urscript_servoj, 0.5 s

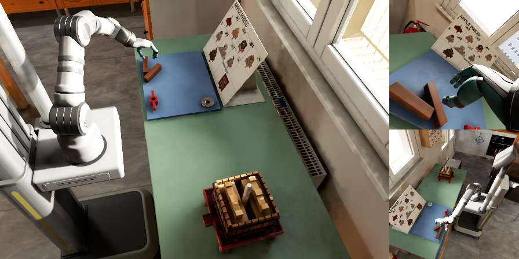R joints -76 41 -5 86 -54 52 116, 338 457 123, 15 8 -98, 98 -14 14, 33, tips 12 16 105, 18 62 106, 3 62 106. Torso joints 535. Base. Camera 289 -677 987, 14 61 -78, 98 -22 1
servoj([-1.3233, 0.7161, -0.0915, 1.5037, -0.9397, 0.9146, 2.0254])
rq_move(150)
set_thumb([0.012, 0.016, 0.105])
set_index([0.018, 0.062, 0.106])
set_middle([0.003, 0.062, 0.106])
set_torso([0.535])
set_base([0.000, 0.000, 0.0000])

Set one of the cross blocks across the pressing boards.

servoj([-1.4418, 0.7738, -0.1328, 1.4827, -1.0401, 0.9343, 2.1616])
rq_move(151)
set_index([0.018, 0.062, 0.105])
set_base([0.000, 0.000, 0.0001])
